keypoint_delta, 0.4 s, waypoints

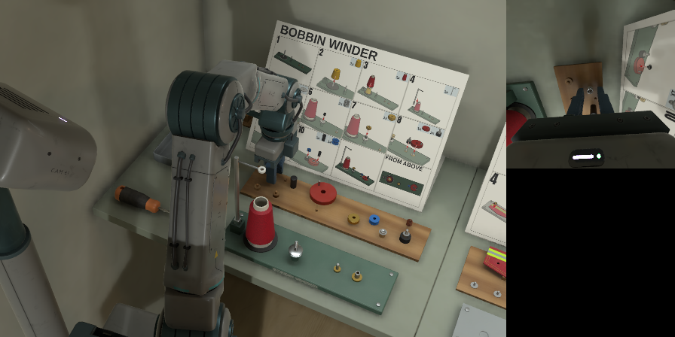R 55 1015 974, 0 100 0, 46 0 89, 25. Base. Camera 1046, 1 72 70, 100 -1 0

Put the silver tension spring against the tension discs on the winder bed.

R500506500500500500500500500 B500500500
